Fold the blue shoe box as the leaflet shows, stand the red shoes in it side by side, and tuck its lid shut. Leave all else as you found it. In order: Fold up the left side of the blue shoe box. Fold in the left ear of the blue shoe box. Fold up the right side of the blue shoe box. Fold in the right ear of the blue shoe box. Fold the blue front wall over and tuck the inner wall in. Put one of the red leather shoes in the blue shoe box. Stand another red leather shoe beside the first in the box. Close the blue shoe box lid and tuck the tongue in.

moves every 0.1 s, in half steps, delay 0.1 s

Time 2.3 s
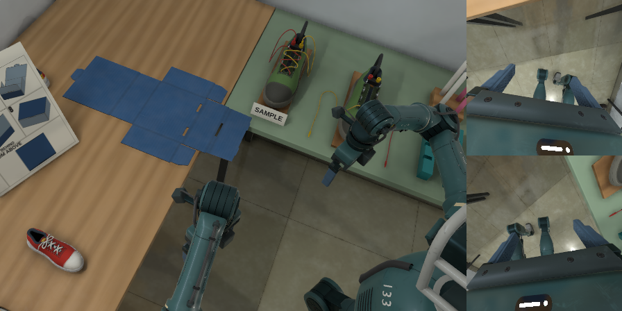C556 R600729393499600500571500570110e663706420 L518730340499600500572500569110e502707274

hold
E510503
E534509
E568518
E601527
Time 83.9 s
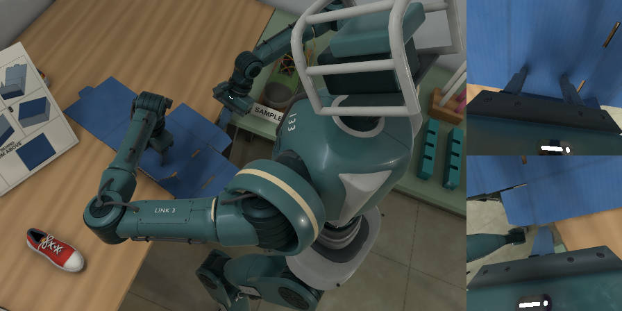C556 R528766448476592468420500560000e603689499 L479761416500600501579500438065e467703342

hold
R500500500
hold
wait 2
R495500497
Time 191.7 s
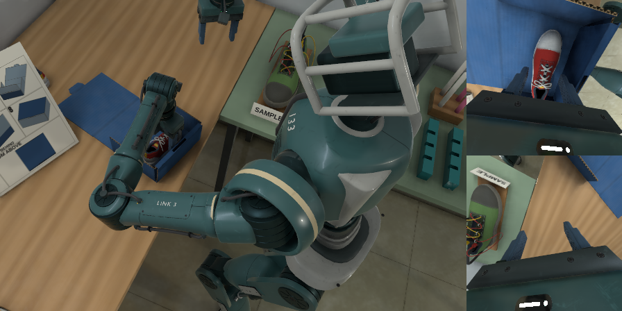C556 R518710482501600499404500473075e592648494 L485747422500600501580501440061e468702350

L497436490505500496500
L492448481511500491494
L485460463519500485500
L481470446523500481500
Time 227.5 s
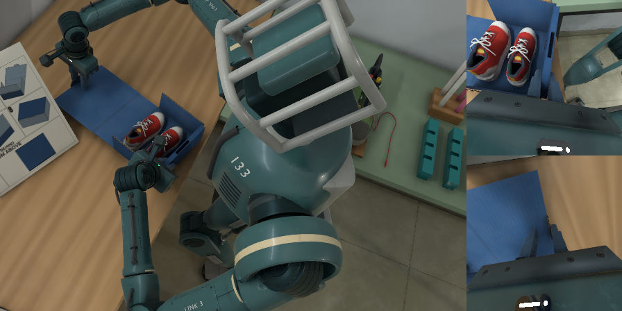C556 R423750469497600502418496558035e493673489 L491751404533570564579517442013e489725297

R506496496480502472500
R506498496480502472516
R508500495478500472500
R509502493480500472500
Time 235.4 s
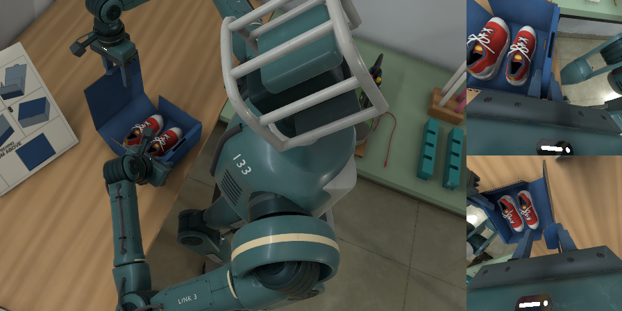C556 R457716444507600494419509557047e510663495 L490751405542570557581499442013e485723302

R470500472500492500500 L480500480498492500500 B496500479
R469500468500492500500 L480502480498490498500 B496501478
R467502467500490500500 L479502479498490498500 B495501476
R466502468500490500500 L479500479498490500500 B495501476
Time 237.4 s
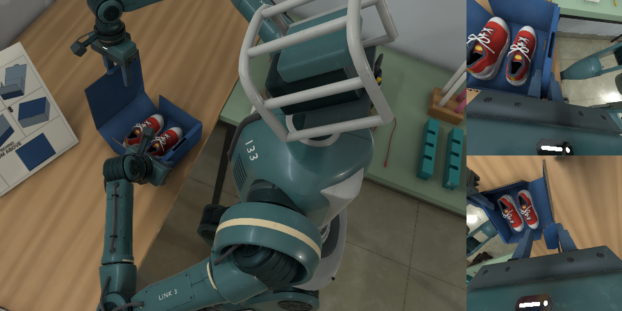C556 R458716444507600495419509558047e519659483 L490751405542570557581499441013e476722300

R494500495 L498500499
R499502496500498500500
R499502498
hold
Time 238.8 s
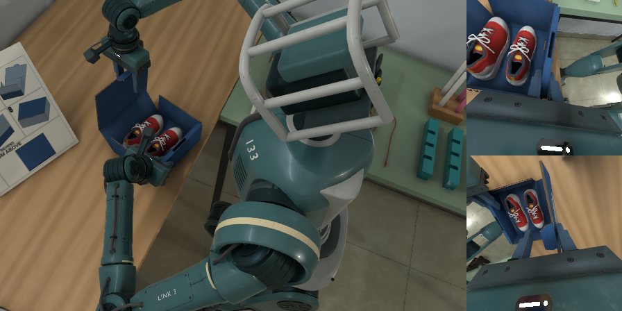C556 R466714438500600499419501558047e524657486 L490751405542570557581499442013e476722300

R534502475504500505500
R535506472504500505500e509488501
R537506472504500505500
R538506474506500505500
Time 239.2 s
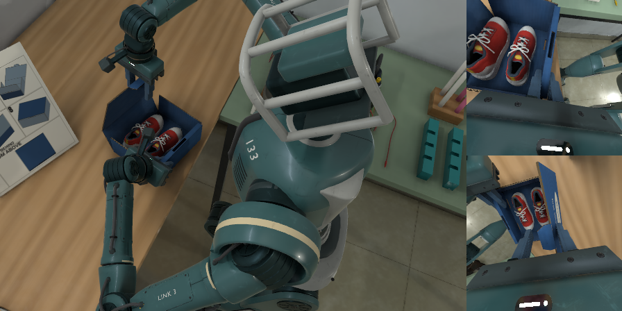C556 R473715433496600502419495558047e526655487 L490751405542570557581499441013e476722300

R537506476504500505500
R532510475504500505500
R528514477503500503504
R528516477503500503500
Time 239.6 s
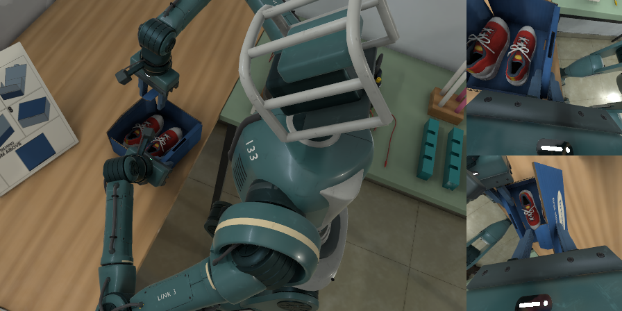C556 R481717428492600505419490558047e526654487 L490751405542570557581499441013e476722300

R529516479
R531516478503500501497
R530516480503500503500
R519512488
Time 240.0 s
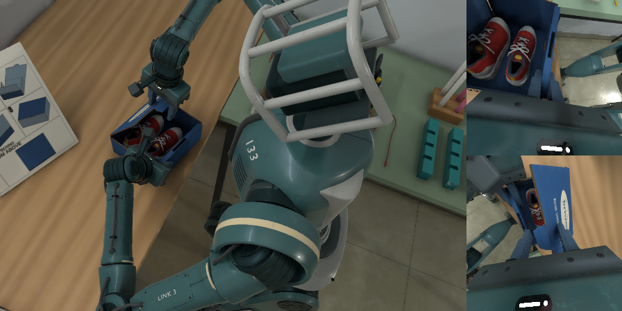C556 R487720423489599508419487558051e524655485 L490751405542570557581499441013e476722300

R507506496500500500507
hold
hold
hold
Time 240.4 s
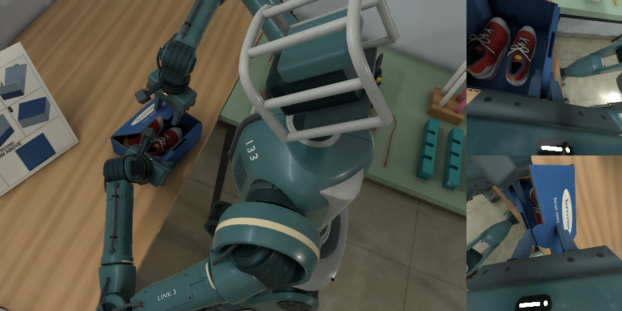C556 R489721422489599508420486558048e524655485 L490751405542570557581499441013e476722300

hold
R505506494
R508512491501500502500
R512516490
R510516491501500502500 L500500500500500500515
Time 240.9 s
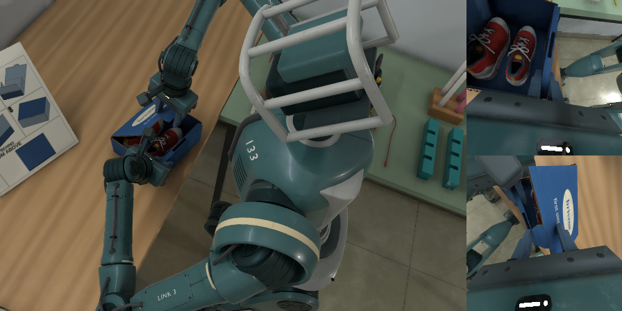C556 R490723421488599508420485558048e523655485 L490751405542570557581499441013e476722300

R506510494 L500500500500500500514
hold
hold
hold
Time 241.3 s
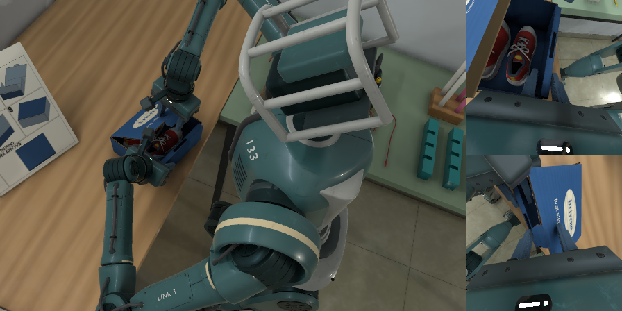C556 R491724420487599509420485558048e522656484 L490751405542570557581499441027e476722300

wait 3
L488480487
L478460475
L473452466
L475456466
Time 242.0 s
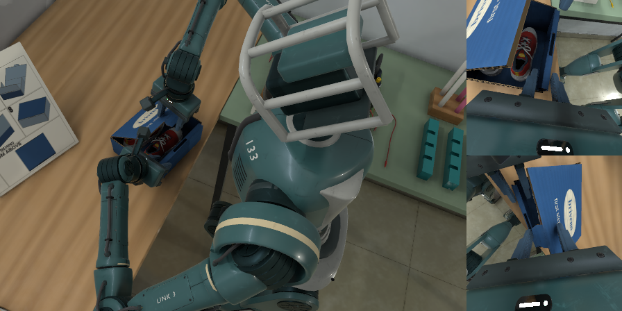C556 R491724420487599509420485558048e522656484 L486744400542570557581499442027e475719296

R504506499 L474460464499502498500
R507514496500500500504e494498495 L474460462
R510518493 L473462460500500500500
R510518493 L474466458501500502500
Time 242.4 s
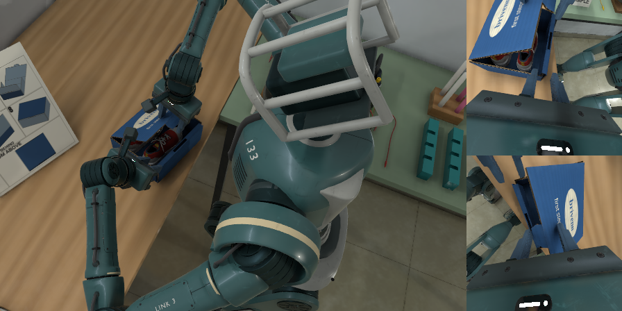C556 R492726419487599509420485558052e521656484 L481735392542570557581499441027e474714290

R510518493 L473470454
R508518493 L476474455503500501500
R508518493 L485486473
R506516494 L495496491
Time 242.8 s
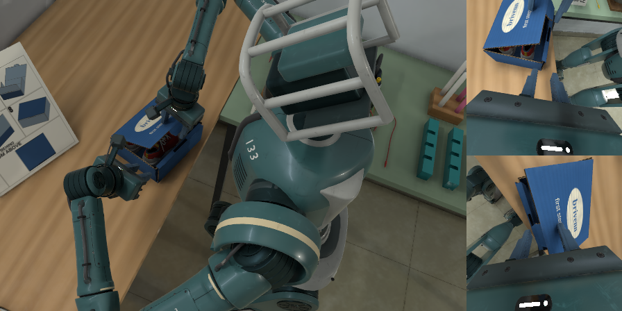C556 R494730418487599509420484558052e519658483 L476730384541570558581501441027e475710283

R505516494 L500500500
R505518494500500500504
R505518496
R505516496
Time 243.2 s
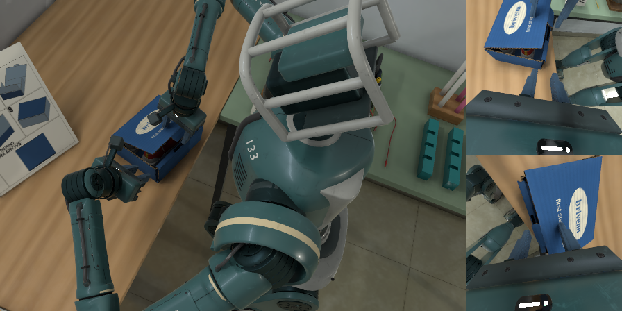C556 R495734417487599509420484558056e518659482 L476730383542570558581501441027e475710283

R506516498
R505516496
R503510497
R502504499500500500503
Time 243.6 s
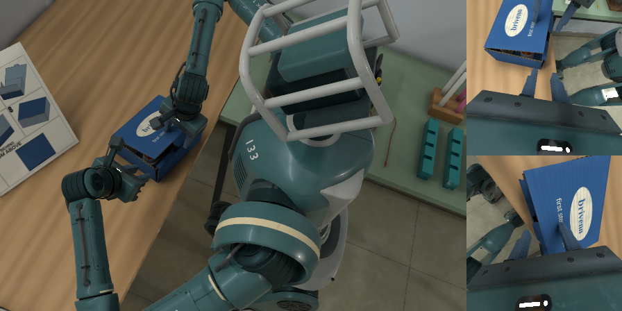C556 R496737416487599509420484558056e517661481 L476730384542570558581501441027e475710283

R502500499
R502500499499500498497
R500500500
hold
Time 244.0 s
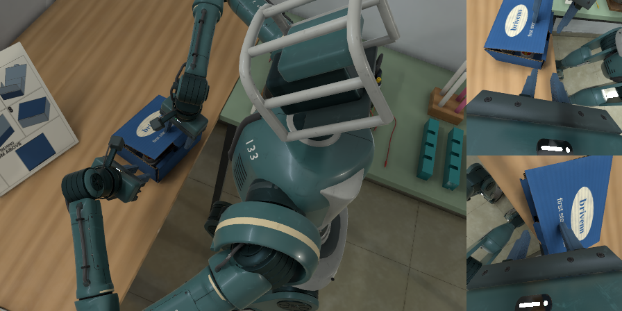C556 R496737416488599509420485558055e517661482 L476730384542570558581501441027e475710283

hold
R500504500505500509500
R501506502512500517500
R501508504514500519500
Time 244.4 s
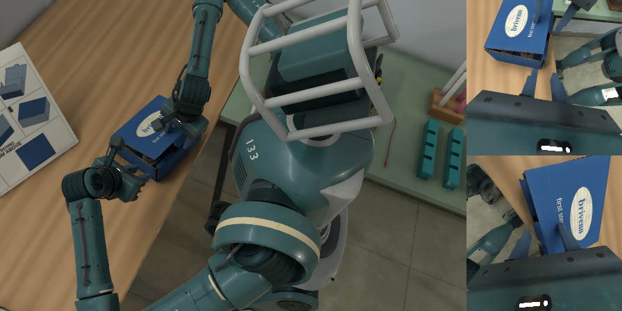C556 R496737416482597513421478557055e515661480 L476730384542570558581501441027e475710283

R501508504512500517495
R501506504508500512500
R501502502503500503495
R497502503
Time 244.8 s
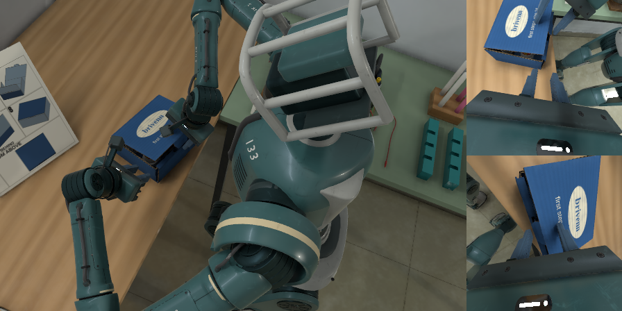C556 R496738417473595518423468555046e512661477 L476730384542570558581501441027e475710283

R495502504500500500497
hold
R497502503500500500494
hold
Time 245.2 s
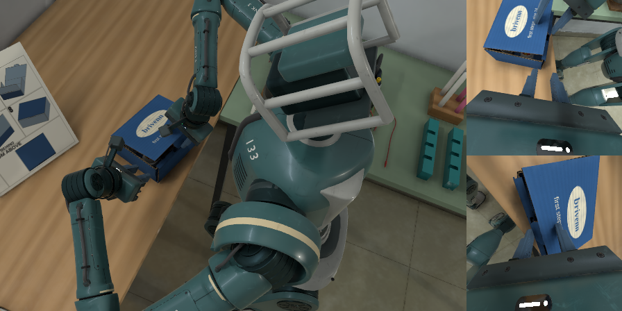C556 R495738418473594519423467555038e513661477 L477730384542570558581501441027e475710283

R497504503
hold
hold
hold
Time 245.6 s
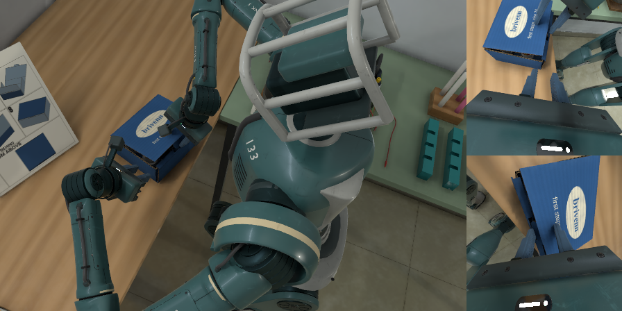C556 R495739418473595518423467555038e513661478 L477730384542570558581501441027e475710283

R500500500499500498500
R500502500499500496500
R500504500497500497500
R500506500497500497500
R500506500496500495500
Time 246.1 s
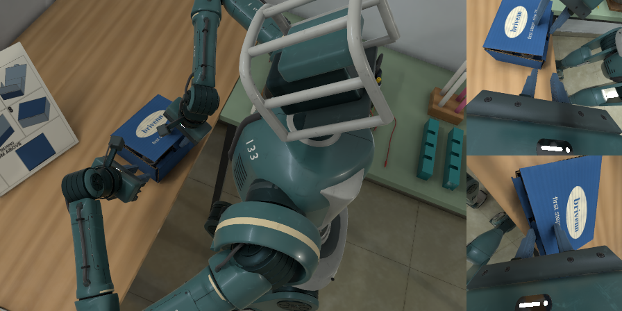C556 R495739418475595517423470556038e514662479 L477730384542570558581501441027e475710283

R500506500496500493500
R498506501494500494500
R498504501494500494500
R500504500496500493500e506498505
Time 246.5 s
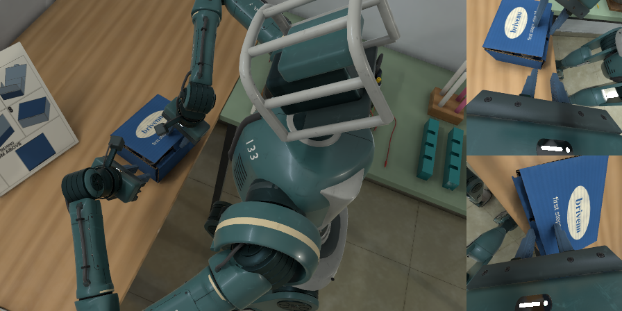C556 R495740418479597514421475557039e515663481 L477730384542570558581501441027e475710283

R502506499497500497500
hold
R500500500500500500500 L500500500
R500500500503500501500
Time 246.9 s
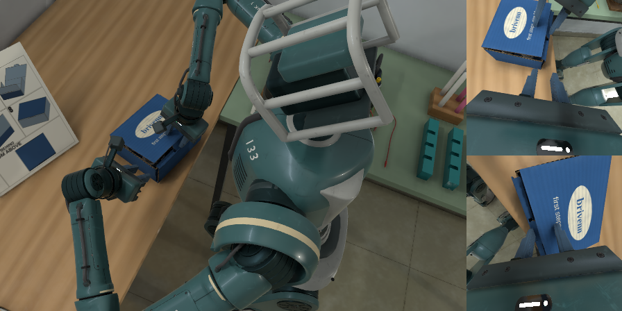C556 R495740418481597513421477557039e516662481 L477730384542570558581501441027e475710283

R500502500
R502502499500500500500
hold
hold
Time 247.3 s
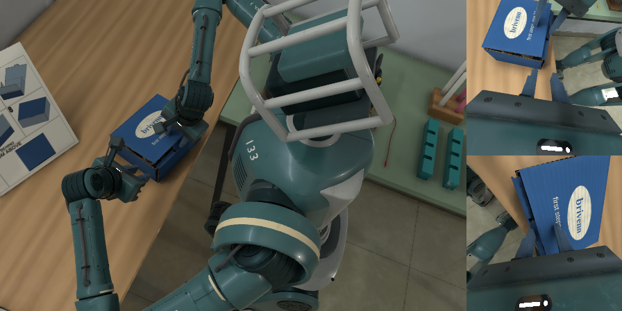C556 R495740418480597513421476557039e515662480 L477730384542570558581501441027e475710283

hold
hold
R498500501
hold
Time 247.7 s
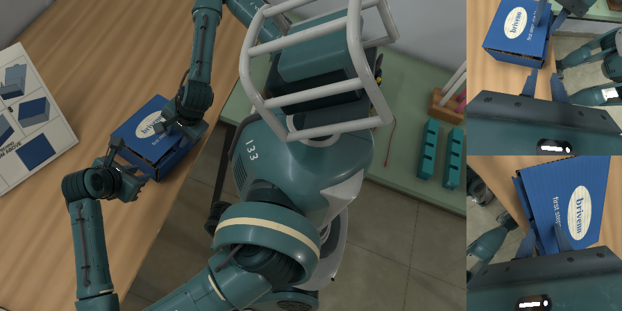C556 R495740418480597513421476557038e515662480 L476730384542570558581501441027e475710283

R496500501499500498500
R496502501496500495500
R496504501496500493500
R498504501494500494500
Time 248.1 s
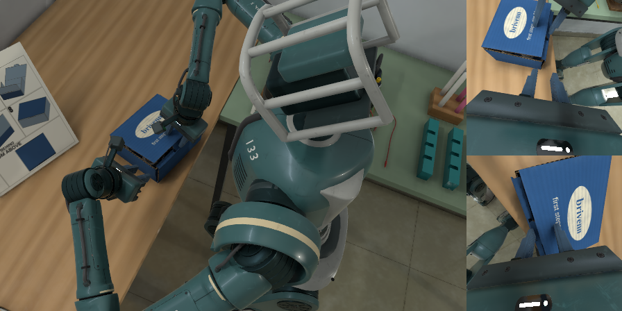C556 R494740418483598512421479557038e516662481 L477730384542570558581501441027e475710283

R500504500494500494500
R500504500493500492500
R498504501493500490500
R500506500493500490500
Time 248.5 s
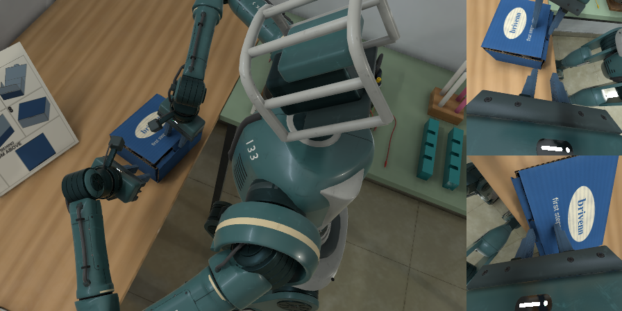C556 R494741418488599508420486558038e518663483 L477730384542570558581501441027e475710283

R500508500493500490500
R500502500501500502500
R502502499504500505500
hold
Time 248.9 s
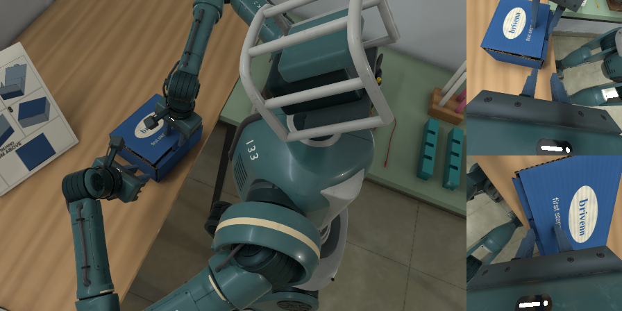C556 R494741418490599506419488558038e518664483 L477730384542570558581501441027e475710283

hold
R500502500
hold
R502504499499500498506
R505504496499500496500
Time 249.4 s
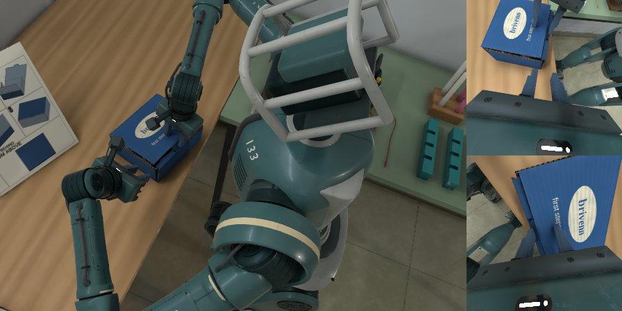C556 R494741418490599506419488558041e518664483 L477730384542570558581501441027e475710283

R507504496496500495509
R507502496496500493500
R507502496496500493500
R509504495
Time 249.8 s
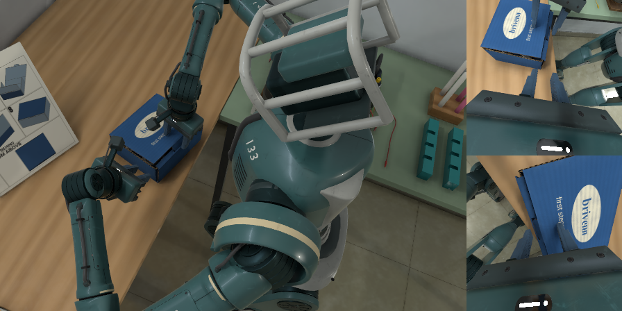C556 R496741417494600504419493558050e518664484 L477730384542570558581501441027e475710283

R509506495
R509506495
R509504495499500498505
hold
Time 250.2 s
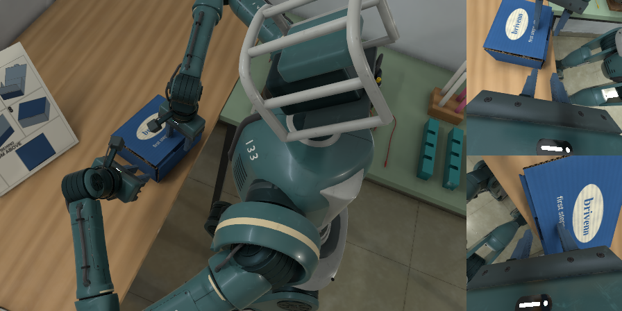C556 R497741416495600504419494558055e518665483 L477730384542570558581501441027e475710283

R504504499
R503506497500500500497
R503506497
R503508497500500500507
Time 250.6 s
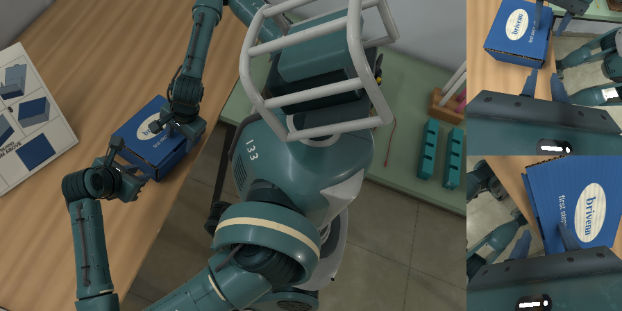C556 R498742416494600504419493558052e517665483 L477730384542570558581501441027e475710283

R504510499
R504512499
R504514499
R504516499
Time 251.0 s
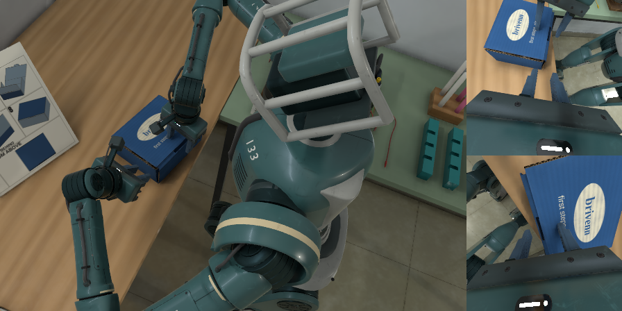C556 R498742416493600505419492558053e517665483 L477730383542570558581501441027e475710283

R503518497
R498500501500500500500
hold
hold
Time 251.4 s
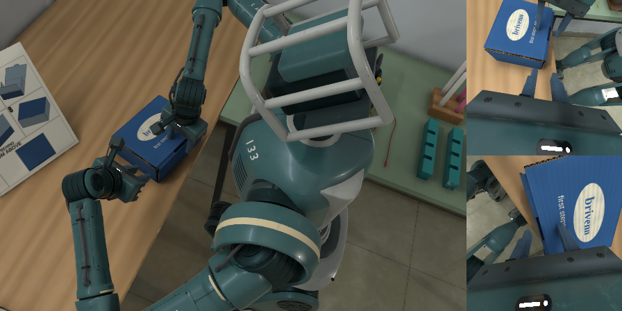C556 R497742416492600505419490558052e517665482 L476731384542570558581501441027e475710283

hold
hold
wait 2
R502502499499500498500
R503504497497500497500
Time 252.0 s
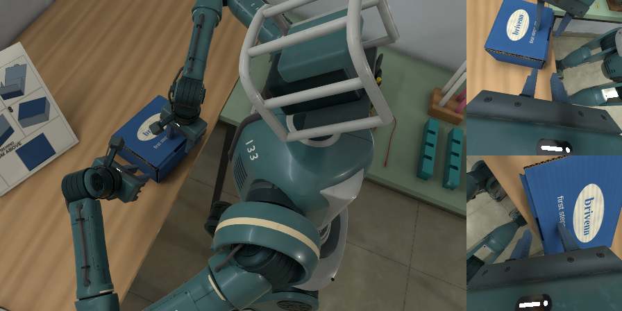C556 R498742416493600505419491558053e517665483 L476730384542570558581501441027e475710283

R505508496
R505510494497500497500
R505512494
R505514494
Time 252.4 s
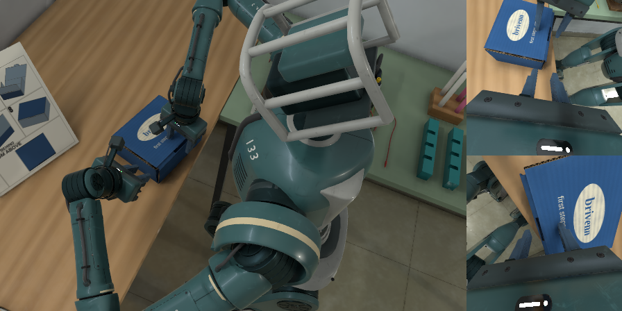C556 R498742416493600504419492559053e517665483 L477730384542570558581501441027e475710283

R505518494
R505520494
R505522494
R505524496
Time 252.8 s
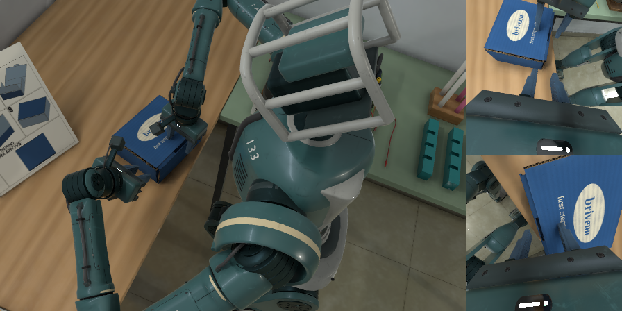C556 R498743416492600505420491559053e517666482 L477730384542570558581501441027e475710283

hold
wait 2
R505520496
R505516496
R503510497
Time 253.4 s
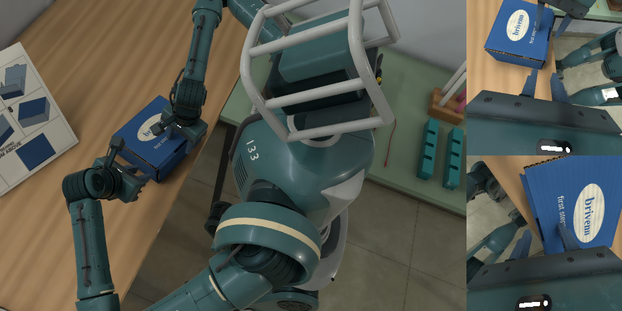C556 R498743416492600505420490559053e517666482 L477730383542570558581501441027e475710283

R503506497
R501502497
R501498497
R502488499
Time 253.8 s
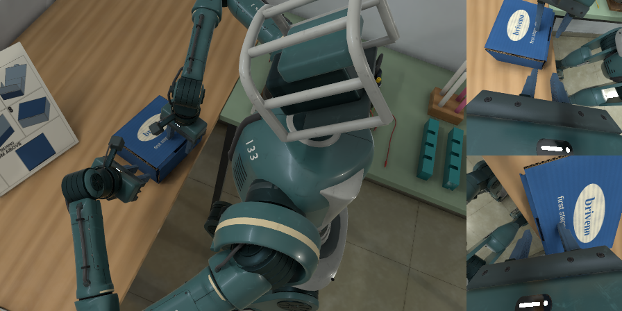C556 R498742415494600504419493559052e517666483 L476730384542570558581501441027e475710283

R500478500
R498474501
R498476501
R500484500
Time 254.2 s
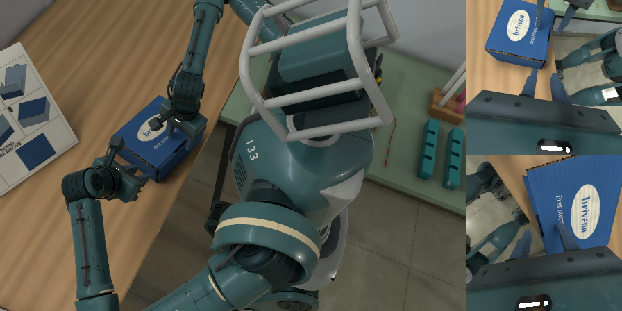C556 R498737415495600503419494559052e519663484 L476730384542570558581501441027e475710283

hold
hold
hold
R502468514499500498513 L496494493498500501512
R506438532497500497526 L491486486495500504524
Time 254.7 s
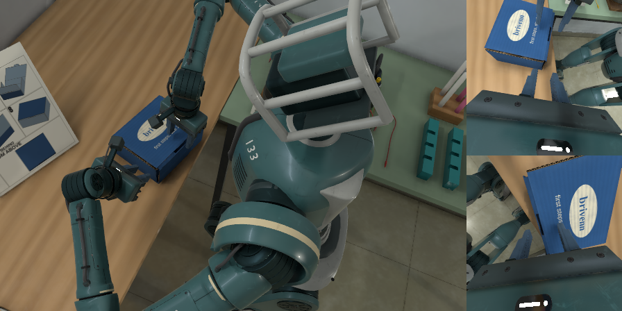C556 R498736416495600503419494558054e520662485 L476730383542570558581500441027e475710283

R509428543497500497500e563466535 L491482484495500506500
R510436547497498497517 L491484484495500504522
R513444550499494496500 L490484482495500504500
R517450554499492496507 L490484482493500504516
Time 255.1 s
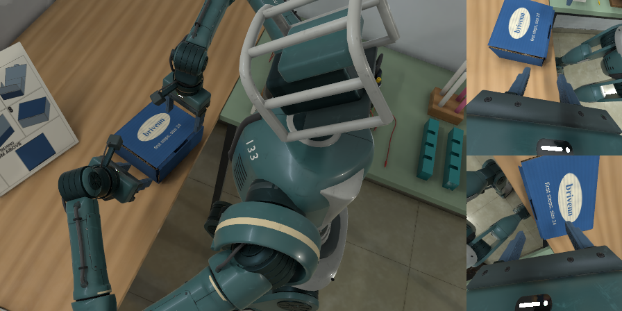C556 R500721425497600501418497558084e534657492 L474727380540573555581501441063e474707281

R518458557499492498500 L491484484493500504500
R519460561499492498506 L486484483495500504515
R523462566499492498500 L486484483495500504500
R525464574499490498506 L486484483495502504515
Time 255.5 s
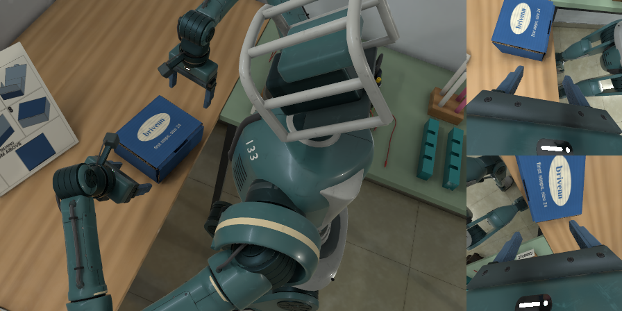C556 R503712437499600500415499552097e550658499 L472723376537577552581501441087e473704280

R527470580499490498500 L489482485495502504500
R530474583501492497507 L491482484495500504515
R533482586501492497500 L491484484495500504500
R532490584499492498500 L491486486495500504500
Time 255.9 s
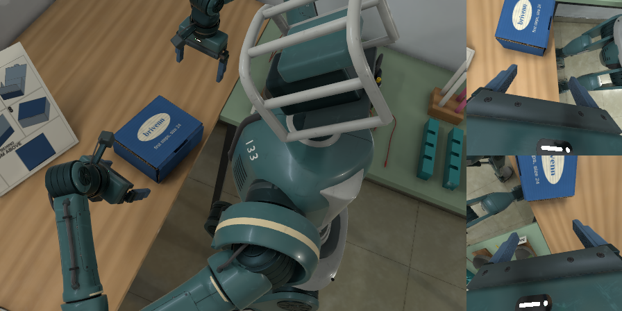C556 R509706454500600499411500547110e568665502 L470719373535580549581501441110e472701279

R521496554 L493490492497500503500
R508500520502498499500
hold
hold
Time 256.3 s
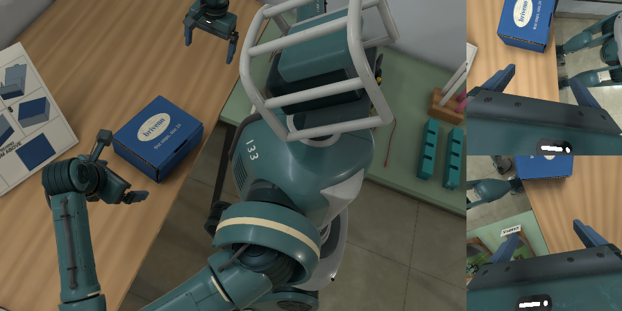C556 R513705464500600499410501544110e575668502 L469718371534581547580501441110e472700279

hold
hold
hold
hold
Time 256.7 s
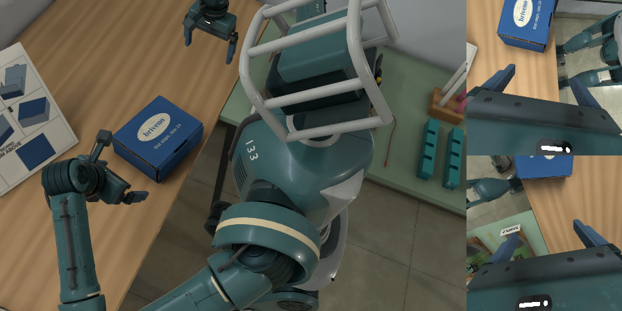C556 R513705464500600499410501544110e574668502 L469718371534581547580501441110e472700279

hold
hold
hold
hold
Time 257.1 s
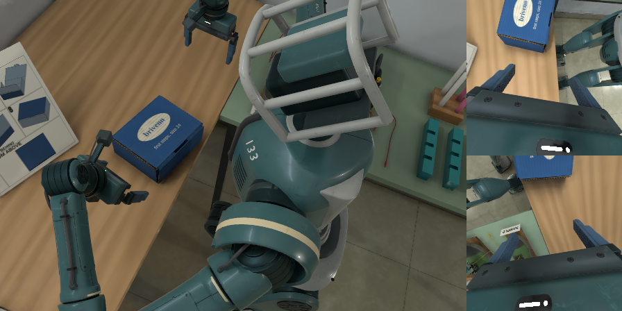C556 R513705464500600499410501544110e574668502 L469718371534581547580501441110e472700279

hold
hold
hold
hold
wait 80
done
